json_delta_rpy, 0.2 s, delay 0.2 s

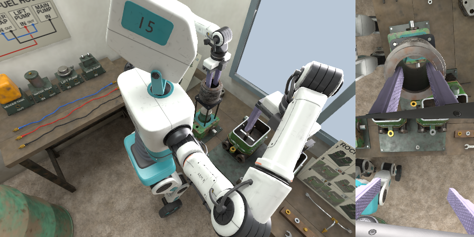R 248 -365 536, 0 0 -100, 0 -100 0, 128. L 370 44 384, 0 0 -100, 98 17 0, 44. Base. Camera -118 -462 1036, 29 51 -81, 87 -49 1

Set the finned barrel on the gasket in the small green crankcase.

{"left": {"position": {"x": -0.1, "y": -0.3, "z": -24.6}, "grip": 0.48}}
